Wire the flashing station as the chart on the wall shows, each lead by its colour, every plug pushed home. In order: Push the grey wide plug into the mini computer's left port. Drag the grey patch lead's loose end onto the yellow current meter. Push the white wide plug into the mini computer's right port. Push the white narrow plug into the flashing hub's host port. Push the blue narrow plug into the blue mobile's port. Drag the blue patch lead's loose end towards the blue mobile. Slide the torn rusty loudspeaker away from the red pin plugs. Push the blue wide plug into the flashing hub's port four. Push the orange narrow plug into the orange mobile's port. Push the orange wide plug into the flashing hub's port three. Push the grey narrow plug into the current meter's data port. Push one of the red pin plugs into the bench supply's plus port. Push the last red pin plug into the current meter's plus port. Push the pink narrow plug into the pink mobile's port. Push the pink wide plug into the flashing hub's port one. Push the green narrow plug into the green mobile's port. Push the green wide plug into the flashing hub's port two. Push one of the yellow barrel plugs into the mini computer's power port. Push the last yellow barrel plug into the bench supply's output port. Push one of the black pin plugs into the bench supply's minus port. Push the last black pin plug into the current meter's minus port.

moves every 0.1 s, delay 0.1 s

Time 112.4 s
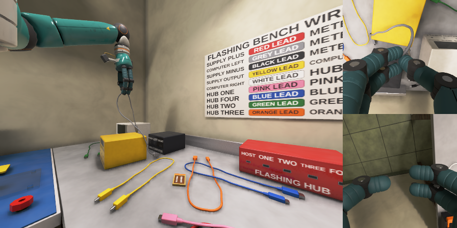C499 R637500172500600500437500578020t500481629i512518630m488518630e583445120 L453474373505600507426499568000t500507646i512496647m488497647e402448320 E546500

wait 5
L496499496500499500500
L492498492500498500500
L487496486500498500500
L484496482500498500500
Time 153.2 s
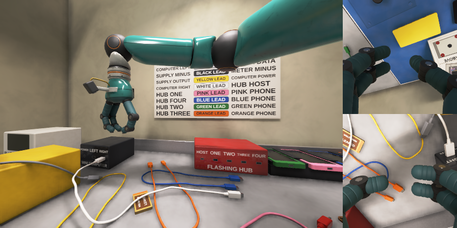C500 R466512335500600501417499556025t500478630i512521630m488521631e539459329 L377489240484598513437500422024t500521646i512480647m488480647e388445158 E475500

R533494488499518500500
R534496487499518500500
R535499488499518500500e534492499
R537503490499518499500e535494498
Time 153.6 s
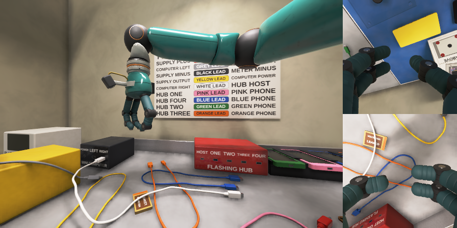C500 R481510329499600501435499576025t500478630i512521630m488521631e554457331 L377489240484598513437500422024t500521646i512480647m488480647e388445158 E475500

R538506492499517499500
R540511493499517500500
R542512493500518500500
R544513492499518499500
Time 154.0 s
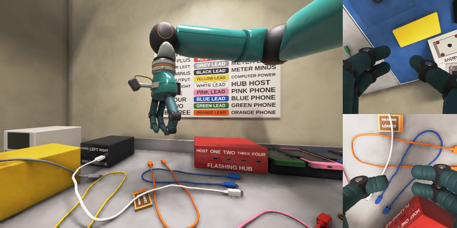C500 R498512326499600501458499591025t500478630i512521630m488521631e571454329 L377487240484598513437500422024t500521646i512480647m488480647e388445159 E475500

R543512492499517500500
R543512492500518500500
R543512493500518500500
R542513493499517499500
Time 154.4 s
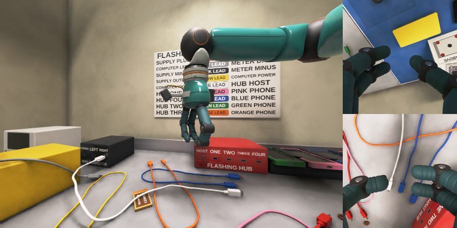C500 R517518322499600501484499599025t500478630i512521630m488521631e590455323 L377487240484598513437500422024t500521646i512480647m488480647e388445159 E475500

R539516493499516500500
R533522495500514500500
R525527497500511499500
R515529498500506499500e509503494
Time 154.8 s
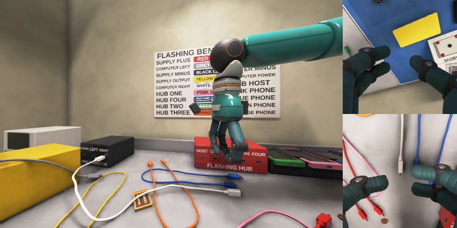C500 R533526319499600500507500600025t500478630i512521630m488521631e606456313 L377487240484598513437500422024t500521646i512480647m488480647e388445159 E475500

R507530499500503500500
R502524499
R501516499
R500507499
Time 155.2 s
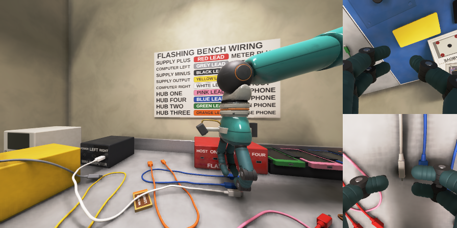C500 R536538319500600500511500599025t500478630i512521630m488521631e608458312 L377488240484598513437500422024t500521646i512480647m488480647e388445159 E475500

R500502499
hold
hold
R501506499
R501512499
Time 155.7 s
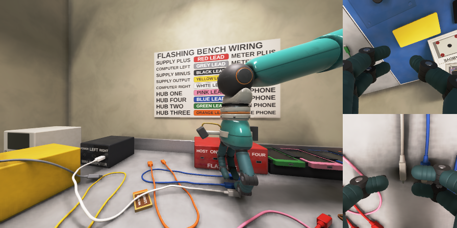C500 R536539318500600500511500599025t500478630i512521630m488521631e608459312 L377488240484598513437500422024t500521646i512480647m488480647e388445159 E475500

R500513499
R499511500
R499507497
R500503495
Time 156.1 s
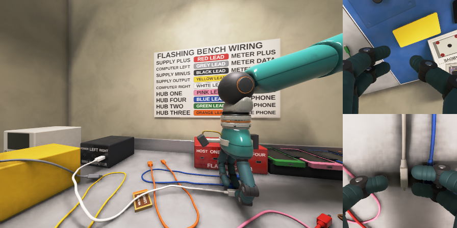C500 R536544318500600500511500599025t500478630i512521630m488521631e607461314 L377488240484598513437500422024t500521646i512480647m488480647e388445159 E475500

R500501493
R500501492
R500500492
R499500492
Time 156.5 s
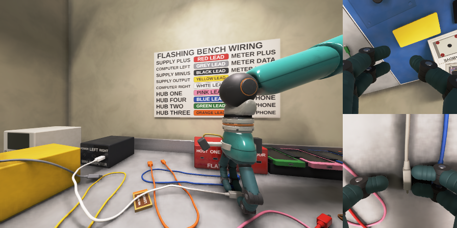C500 R536545315500600500511500599025t500478630i512521630m488521631e607462314 L377488240484598513437500422024t500521646i512480647m488480647e388445159 E475500

R499501492
R500501493
R500500496
hold
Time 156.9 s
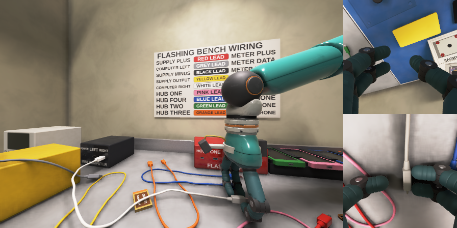C500 R536545312500600500511500599025t500478630i512521630m488521631e607462314 L377488240484598513437500422024t500521646i512480647m488480647e388445159 E475500

hold
hold
hold
hold
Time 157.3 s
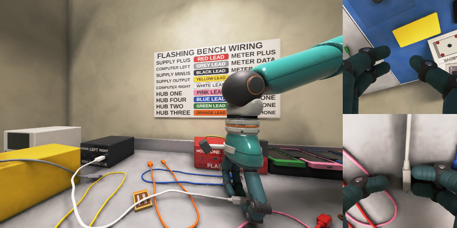C500 R536545312500600500511500599025t500478630i512521630m488521631e607462314 L377488240484598513437500422024t500521646i512480647m488480647e388445159 E475500

Re504508500
Re505514499 Le499501500
Re503514499
R500500500e504512499 Le501498500
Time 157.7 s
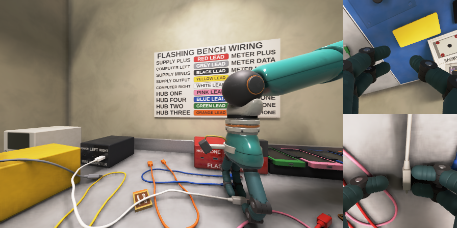C500 R536545312500600500511500599025t500478630i512521630m488521631e608465314 L377487240484598513437500422024t500521646i512480647m488480647e388445159 E475500

Re505513498
Re503513498
Re503515499
R500502501e502513499
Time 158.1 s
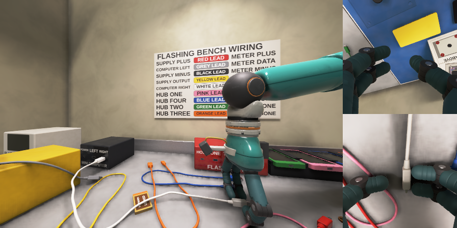C500 R536546311500600500511500599025t500478630i512521630m488521631e609472313 L377489240484598513437500422024t500521646i512480647m488480647e388445158 E475500

R500503501e501510499
R500502500e500505500
R500502498e500503500
R499499497
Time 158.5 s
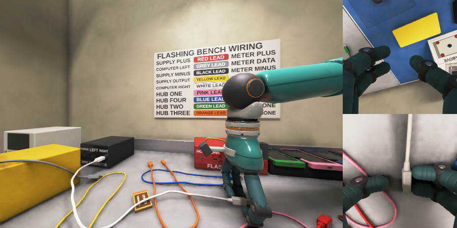C500 R536546311500600500511500599025t500479629i512521630m488521630e610476313 L377488240484598513437500422024t500521646i512480647m488480647e388445159 E475500

R499497497
R499496496
R499494496
R499495495500499500500e501509500
